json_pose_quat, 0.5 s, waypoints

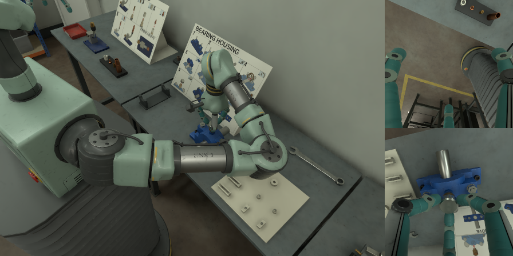R 427 -244 135, 0 0 -100, 79 61 0, 29, tips 0 -23 145, 19 12 146, -19 12 146. L 379 555 324, 0 0 -100, 65 -76 0, 142, tips 0 82 147, 71 -41 147, -71 -41 147. Base. Camera -93 -565 792, 52 41 -75, 62 -78 0
{"right": {"position": [0.427, -0.244, 0.135], "rotation": [0.002, 0.439, 0.898, 0.000], "gripper": 0.029, "thumb": [0.000, -0.023, 0.145], "index": [0.019, 0.012, 0.146], "middle": [-0.019, 0.012, 0.146]}, "left": {"position": [0.379, 0.555, 0.324], "rotation": [0.001, 0.938, 0.346, -0.001], "gripper": 0.142, "thumb": [0.000, 0.082, 0.147], "index": [0.071, -0.041, 0.147], "middle": [-0.071, -0.041, 0.147]}, "base": [0.000, 0.000, 0.000]}

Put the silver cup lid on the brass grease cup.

{"right": {"position": [0.426, -0.245, 0.134], "rotation": [0.000, 0.197, 0.980, -0.001], "gripper": 0.034, "thumb": [0.000, -0.025, 0.145], "index": [0.020, 0.013, 0.146], "middle": [-0.021, 0.012, 0.145]}}
